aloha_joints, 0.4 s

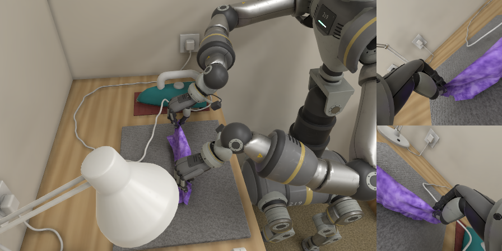R joints 81 5 -95 84 34 -76 85, 597 117 1010, 13 0 -99, 99 5 13, 0, tips 12 30 103, 18 39 104, 3 37 105, -11 38 102, -24 40 92. L joints 29 48 -20 102 36 -66 26, 595 331 1003, 14 1 -99, -99 -2 -14, 0, tips 13 -27 104, 18 -38 104, 4 -36 104, -11 -38 102, -23 -40 92. Torso joints 308. Camera 642 781 1633, -9 -72 -69, -99 12 1
[0.501, 0.842, -0.348, 1.782, 0.627, -1.153, 0.446, 0.00, 0.013, -0.027, 0.104, 0.018, -0.038, 0.104, 0.004, -0.036, 0.104, -0.011, -0.038, 0.102, -0.023, -0.040, 0.092, 1.422, 0.090, -1.651, 1.459, 0.588, -1.323, 1.487, 0.00, 0.012, 0.030, 0.103, 0.018, 0.039, 0.104, 0.003, 0.037, 0.105, -0.011, 0.038, 0.102, -0.024, 0.040, 0.092, 0.308]

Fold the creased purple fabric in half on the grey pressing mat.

[0.358, 0.872, -0.290, 1.871, 0.552, -1.039, 0.507, 0.00, 0.015, -0.051, 0.094, 0.016, -0.025, 0.097, 0.004, -0.032, 0.101, -0.011, -0.038, 0.102, -0.023, -0.041, 0.092, 1.388, 0.108, -1.694, 1.560, 0.447, -1.375, 1.603, 0.00, 0.016, 0.052, 0.094, 0.016, 0.025, 0.097, 0.005, 0.032, 0.101, -0.011, 0.038, 0.102, -0.024, 0.040, 0.092, 0.308]
